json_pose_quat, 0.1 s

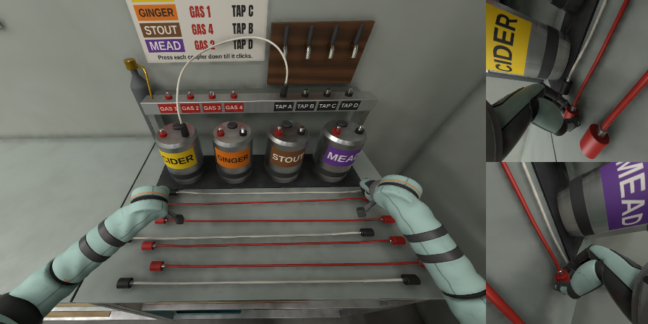R 552 -431 15, 1 -43 -90, 100 3 0, 16, tips 13 24 104, 14 52 106, 3 52 105. L 532 261 14, 0 42 -91, -100 -1 0, 15, tips 15 -25 104, 16 -54 105, 3 -53 105. Base. Head 0 32. Camera 215 -20 533, 70 1 -71, 0 -100 -1
{"right": {"position": [0.552, -0.431, 0.015], "rotation": [0.156, 0.680, 0.700, -0.153], "gripper": 0.016, "thumb": [0.013, 0.024, 0.104], "index": [0.014, 0.052, 0.106], "middle": [0.003, 0.052, 0.105]}, "left": {"position": [0.532, 0.261, 0.014], "rotation": [0.152, -0.695, 0.686, 0.152], "gripper": 0.015, "thumb": [0.015, -0.025, 0.104], "index": [0.016, -0.054, 0.105], "middle": [0.003, -0.053, 0.105]}, "base": [0.000, 0.000, 0.000], "head": [-0.001, 0.557]}

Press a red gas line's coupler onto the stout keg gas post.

{"right": {"position": [0.552, -0.432, 0.015], "gripper": 0.001, "thumb": [0.016, 0.051, 0.093], "index": [0.016, 0.032, 0.097], "middle": [0.004, 0.044, 0.101]}, "left": {"gripper": 0.001, "thumb": [0.015, -0.049, 0.094], "index": [0.017, -0.037, 0.099], "middle": [0.004, -0.046, 0.102]}}
